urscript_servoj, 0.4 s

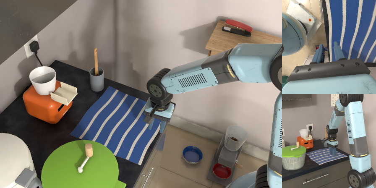R joints 41 9 -15 127 3 45 70, 420 -376 70, 0 0 -100, 78 -63 0, 33. Camera 790 291 1024, -28 -64 -72, -93 35 6
servoj([0.7188, 0.1485, -0.2686, 2.2145, 0.0580, 0.7821, 1.2254])
rq_move(166)

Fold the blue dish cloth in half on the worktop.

servoj([0.8896, 0.1798, -0.2761, 2.1732, 0.0704, 0.7948, 0.5764])
